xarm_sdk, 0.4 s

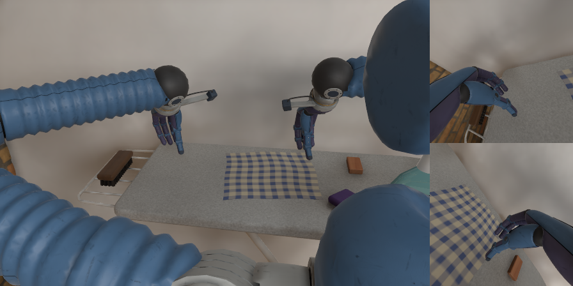R 671 144 953, -3 -1 -100, 96 27 -3, 43, tips 15 11 144, 23 69 142, 6 69 142, -10 71 137. L 634 481 963, 14 -6 -99, -79 -60 -7, 42, tips 15 -13 144, 23 -70 142, 6 -70 142, -11 -71 137. Camera -220 185 1407, 87 20 -44, 20 -98 -3
right.set_servo_cartesian([670.7, 143.6, 953.5, -178.1, 0.0, 105.5])
right.set_gripper_position(318)
right.move_thumb(14.6, 10.6, 144.1)
right.move_index(22.9, 69.1, 142.1)
right.move_middle(5.8, 69.1, 142.0)
right.move_ring(-10.3, 70.9, 137.4)
left.set_servo_cartesian([634.3, 481.1, 963.2, -175.7, -7.7, -53.3])
left.set_gripper_position(307)
left.move_thumb(15.1, -12.9, 144.4)
left.move_index(23.2, -69.8, 142.3)
left.move_middle(6.2, -70.0, 142.3)
left.move_ring(-10.6, -71.2, 137.3)

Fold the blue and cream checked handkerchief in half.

right.set_servo_cartesian([670.6, 143.7, 948.4, -178.1, 0.0, 105.5])
right.set_gripper_position(304)
right.move_thumb(14.7, 13.1, 144.3)
right.move_index(22.9, 69.8, 142.1)
right.move_middle(5.8, 70.0, 142.0)
right.move_ring(-10.4, 70.9, 137.5)
left.set_servo_cartesian([638.1, 422.3, 965.7, -178.0, -3.9, -70.6])
left.set_gripper_position(312)
left.move_thumb(15.0, -12.2, 144.3)
left.move_index(23.2, -70.0, 142.3)
left.move_middle(6.2, -69.9, 142.4)
left.move_ring(-10.6, -71.0, 137.3)
